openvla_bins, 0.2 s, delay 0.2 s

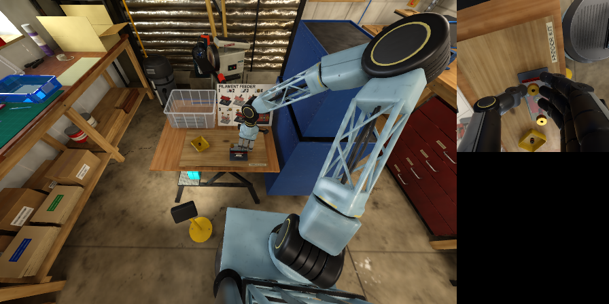R 114 -48 936, 0 57 82, -30 78 -55, 22, tips 0 -23 176, 30 21 178, 0 22 179, -30 22 178. Camera 870, 0 -57 -82

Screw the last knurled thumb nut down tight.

128 128 128 128 135 138 7 128 131 127 128 126 128 128 125 127 128 127 128
